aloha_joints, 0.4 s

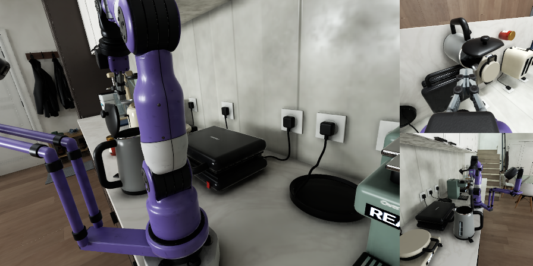R joints -38 -21 97 -10 76 -84, 204 185 1240, 34 32 -89, 66 59 46, 0. Camera -301 -143 1290, 92 23 -31, 20 -97 -12
[-0.671, -0.358, 1.692, -0.175, 1.322, -1.459, 0.00]

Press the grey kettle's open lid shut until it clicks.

[-0.909, -0.173, 1.605, -0.038, 1.228, -0.890, 0.00]
